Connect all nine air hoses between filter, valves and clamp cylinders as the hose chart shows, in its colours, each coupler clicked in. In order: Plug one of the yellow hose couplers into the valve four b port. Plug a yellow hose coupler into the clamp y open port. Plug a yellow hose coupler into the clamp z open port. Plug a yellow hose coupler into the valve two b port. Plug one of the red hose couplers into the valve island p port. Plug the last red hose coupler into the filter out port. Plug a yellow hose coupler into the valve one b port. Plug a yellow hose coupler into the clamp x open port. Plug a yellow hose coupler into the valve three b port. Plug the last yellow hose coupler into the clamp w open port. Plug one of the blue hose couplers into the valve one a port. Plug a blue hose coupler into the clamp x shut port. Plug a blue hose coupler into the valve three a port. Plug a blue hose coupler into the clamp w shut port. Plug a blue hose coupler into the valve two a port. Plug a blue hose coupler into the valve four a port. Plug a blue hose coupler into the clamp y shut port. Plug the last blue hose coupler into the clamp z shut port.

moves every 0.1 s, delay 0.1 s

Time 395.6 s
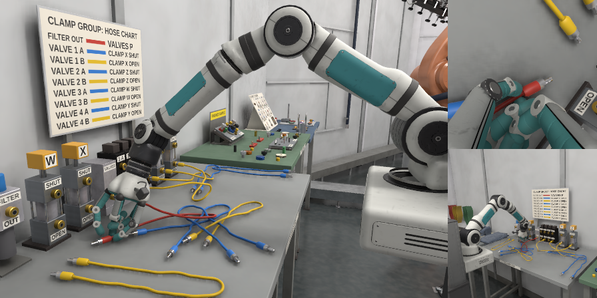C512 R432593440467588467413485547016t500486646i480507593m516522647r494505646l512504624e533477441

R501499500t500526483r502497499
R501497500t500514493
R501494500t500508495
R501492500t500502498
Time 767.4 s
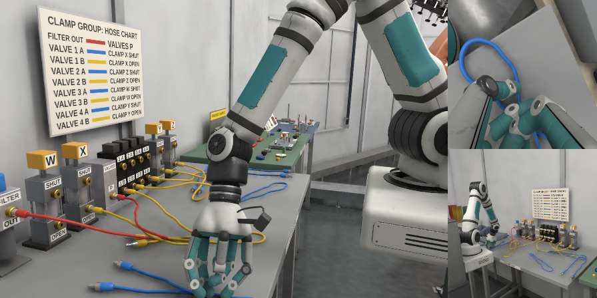C512 R495588380491588454403503524023t500484646i480507593m516521647r491513646l512504624e561451418

R502483504
R504483506
R506481512501499501500
R509480519501498502500
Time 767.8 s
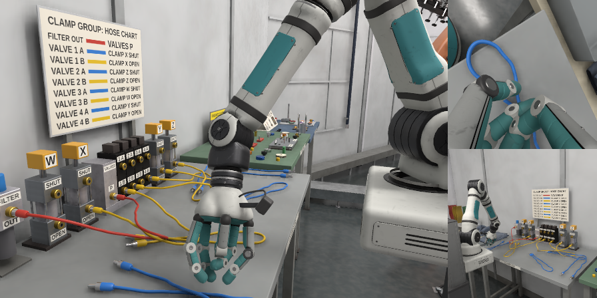C512 R496581383491588454403502524023t500484646i480507593m516521647r491513646l512504624e567447420

R512479526501497503500
R514480530501497504500
R514484531501497503500
R515489532501496502500
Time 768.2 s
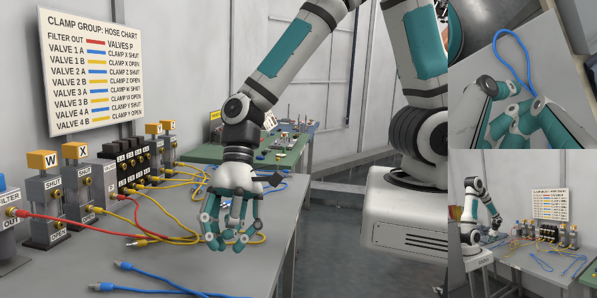C512 R501573394488588455402497520023t500484646i480507593m516521647r491513646l512504624e576444423

R515496533501496501500
R516501534501496500500
R516504535501495500500
R516505535501495500500
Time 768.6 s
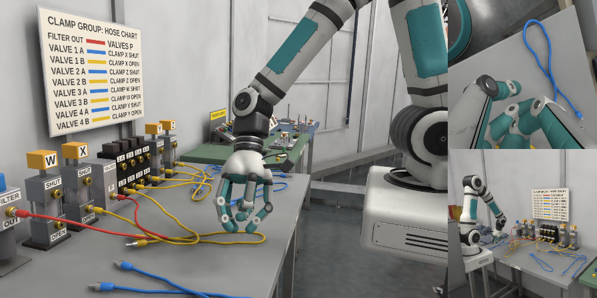C512 R508573410490589455401495513023t500484646i480507593m516521647r491513646l512504624e583442428

R517506535501496500500
R516505535501496500500
R516505535501495500500
R516505535501496500500
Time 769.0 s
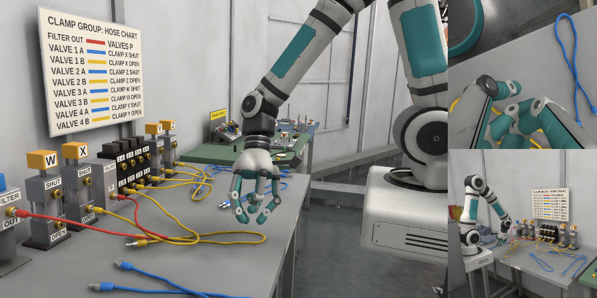C512 R516575426493589455400495506023t500484646i480507593m516521647r491513646l512504624e583442432

R514507531501497500500
R511508524501497500500
R508510516
R505512510501499500500
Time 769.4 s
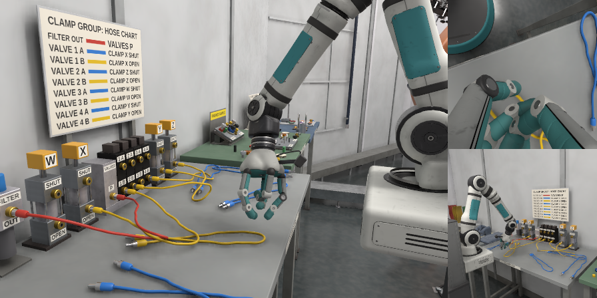C512 R520579436494589455400494502023t500484646i480507593m516521647r491513646l512504624e581443436

R504513507
R503513506
R503513506
R503512505
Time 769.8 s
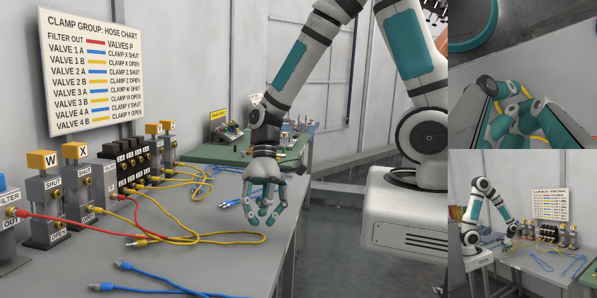C512 R521584439494589455400494501023t500484646i480507593m516521647r491513646l512504624e577445439

R502508504
R502505502
hold
hold
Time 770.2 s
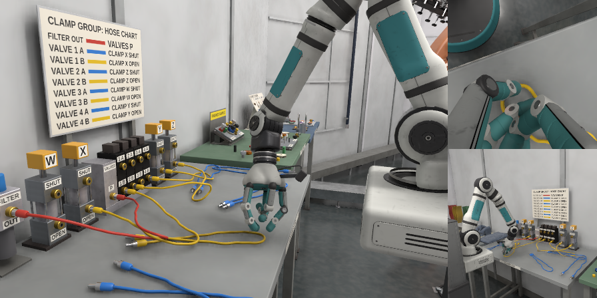C512 R522588440494589456400494501023t500484646i480507593m516521647r491513646l512504624e574446441

R501499501
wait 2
R501501500
R501503500
R502505500
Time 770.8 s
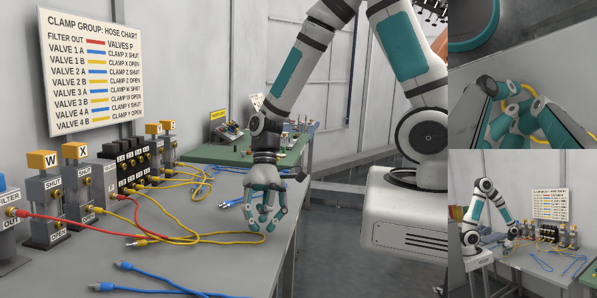C512 R522589440494589456400494501023t500484646i480507593m516521647r491513646l512504624e573447442

R502505500
R502506499
R501506499
R501505500
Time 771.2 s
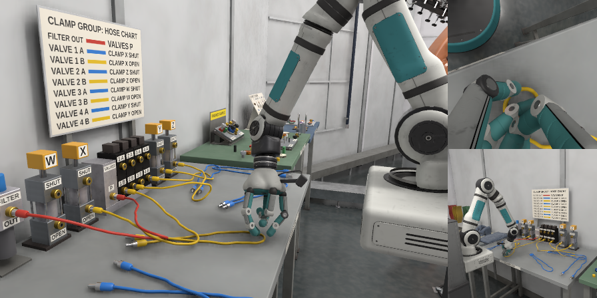C512 R522592440494589456400494501023t500484646i480507593m516521647r491513646l512504624e571448443

R501503501
R503501502
R505500503501501500500
R508500506
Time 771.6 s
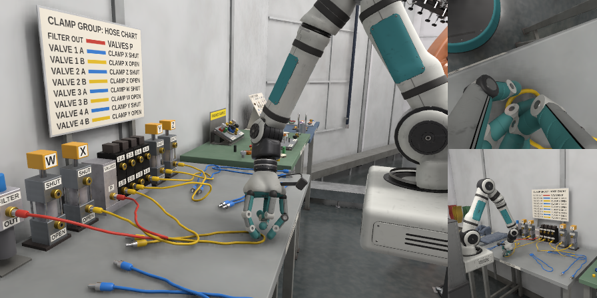C512 R523593441494590456400495502023t500484646i480507593m516521647r491513646l512504624e571448443

R510499508500502500500
R511499508
R511499508500502500500
R510499509500502500500
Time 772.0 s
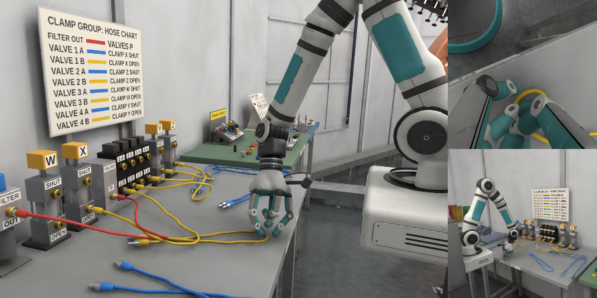C512 R527593444493590456400494504023t500484646i480507593m516521647r491513647l512504624e572448444

R509499509500502500500
R509500509500502500500
R508500511500502500500
R507499512500502499500
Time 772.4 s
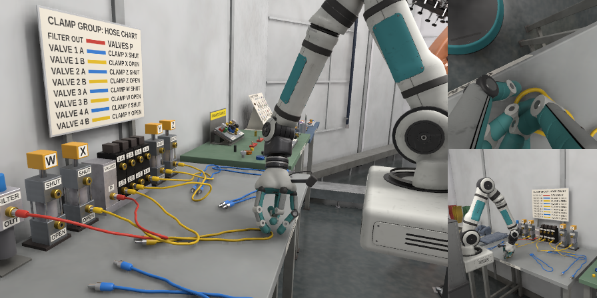C512 R530593448491590456400494508023t500484646i480507593m516521647r491514647l512504624e575447446

R507499512500503499500
R507500511500503500500
R506500511500502500500
R506499511500502500500
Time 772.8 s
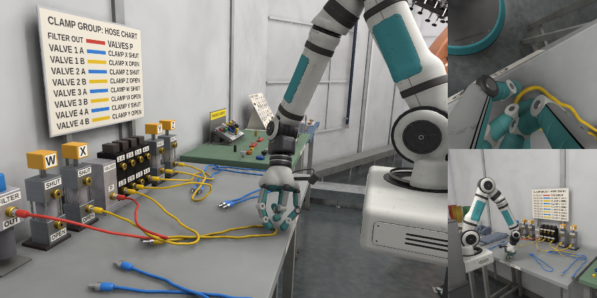C512 R533593453490589456401495511023t500484646i480507593m516521647r491513647l512504624e576447448

R507499511500503500500
R507499511501503500500
R506500512501502500500
R506500512500502500500
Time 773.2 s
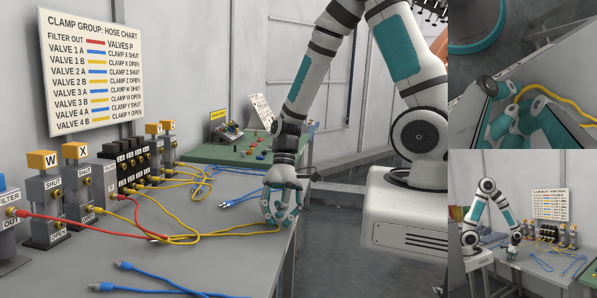C512 R536593458489590457401495516023t500484646i480507593m516521647r491513647l512504624e578447450

R506500511500502500500
R505499508500502500500
R504499505
R503500503500501500500
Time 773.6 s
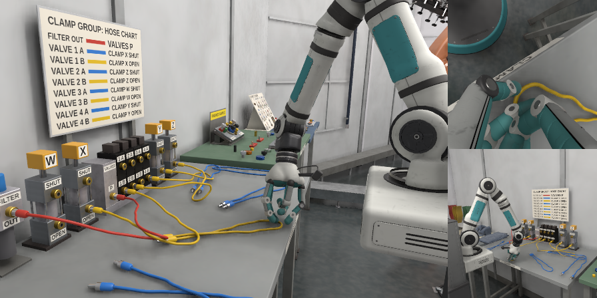C512 R537593462487590457402495518023t500484646i480507593m516521647r491513646l512504624e579448452

hold
hold
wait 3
R500500499
hold
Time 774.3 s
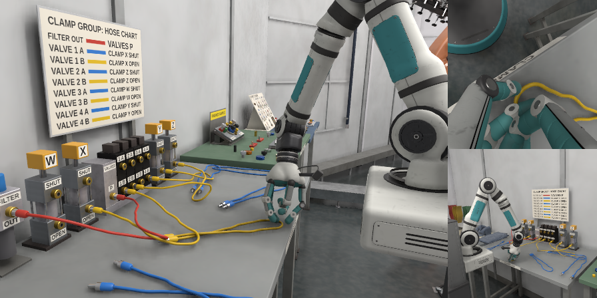C512 R538593462487590458402495519023t500484646i480507593m516521647r491513646l512504624e579448452

hold
hold
R503500503r498500501
R504500506500501500500
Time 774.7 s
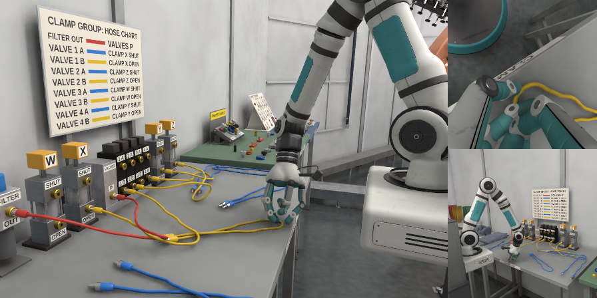C512 R538593463487590458402495519023t500484646i480507593m516521647r491513646l512504624e579448452

R506501510500502500500r497500502
R508502513500503500500r496500502
R509502514500503500500r494501502
R509502514500503500500r490502503
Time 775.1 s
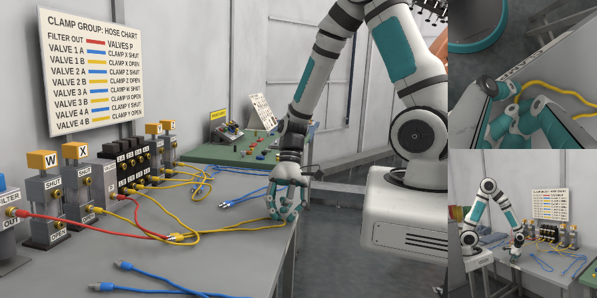C512 R540593468485589458403495523021t500484646i480507593m516521647r494512646l512504624e580448455

R508502514501503500500r486504503
R508503515501503500500r483505504
R508503515500503499500r481505505
R509504515500503499500t500501500r478507506
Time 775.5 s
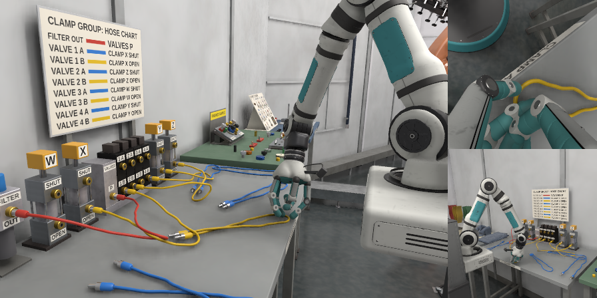C512 R544593474483590459404495527021t500485646i480507593m516521647r493512645l512504624e582449458

R509505514500503500500t500503498r478506506
R508505514500503500500t500506496r478506506
R508506515501503499500t500508494
R509506515501503499500t500503498r479506506
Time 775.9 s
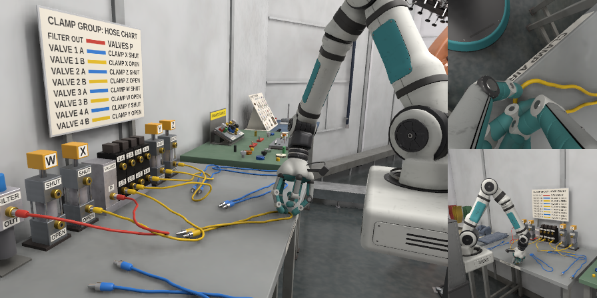C512 R547594479481590459405494531017t500489643i480507593m516521647r494512644l512504624e583450461

R509506515500503499500t500499501r479506506
R509506515500503499500t500500499
R509507515500503499500r479505506
R509508515500503499500r480505506
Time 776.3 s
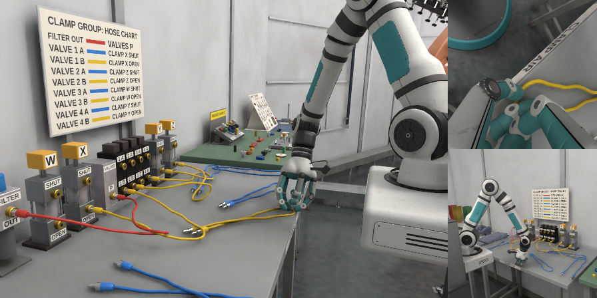C512 R550594485480589460406494535017t500489642i480507593m516521647r496512643l512504624e585451464

R509508515501503499500r480504506
R509507516501503499500r481504506
R509508516500503499500t500502497r481503506
R509509515500503499500t500503496r482502506
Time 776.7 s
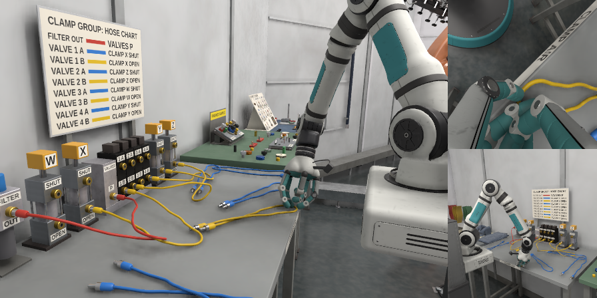C512 R554595491478590461408494539016t500490640i480507593m516521647r498512641l512504624e587452467

R508508515500503499500t500502496r482502506
R508508515500503499500t500501497r483502507
R509508515500503499500t500500497r483501506
R509508516500504499500t500503497r486499506
